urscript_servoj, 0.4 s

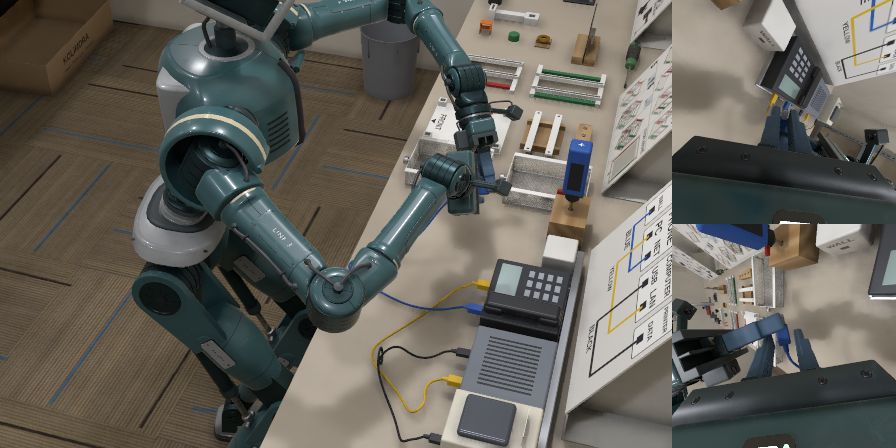R joints 63 38 -62 108 -104 56 -118, 495 -9 175, 30 70 -64, 12 -70 -71, 28. L joints 94 37 -98 101 -86 38 -103, 519 6 176, 29 -65 -70, 13 -70 71, 12. Torso joints 346. Base. Camera 446 -1517 1293, -11 77 -63, 99 14 0
servoj([1.0939, 0.6555, -1.0797, 1.8860, -1.8147, 0.9799, -2.0518]) # right
rq_move(190) # right
servoj([1.6326, 0.6482, -1.7130, 1.7686, -1.5031, 0.6614, -1.7966]) # left
rq_move(227) # left
set_torso([0.346])
set_base([0.000, 0.000, 0.0000])

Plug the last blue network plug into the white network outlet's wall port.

servoj([1.0919, 0.6466, -1.0845, 1.8794, -1.8245, 0.9750, -2.0497]) # right
servoj([1.6324, 0.6485, -1.7126, 1.7683, -1.5020, 0.6614, -1.7977]) # left
rq_move(255) # left
